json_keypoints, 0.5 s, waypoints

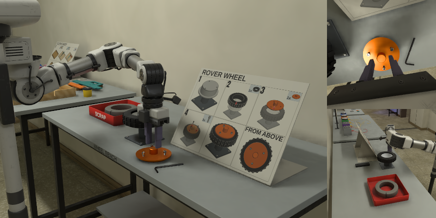R 492 -383 50, 0 -1 -100, -8 -100 1, 41. Base. Camera -200 -1178 438, 66 71 -25, 73 -68 0
{"arm": {"points": [491.8, -381.7, 170.4, 494.5, -352.3, 50.2, 489.7, -412.8, 50.6]}, "base": [0.0, 0.0, 0.000]}

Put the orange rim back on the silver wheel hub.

{"arm": {"points": [493.5, -381.6, 148.1, 496.2, -352.3, 27.9, 491.4, -412.7, 28.3]}, "base": [-0.2, 0.1, 0.000]}
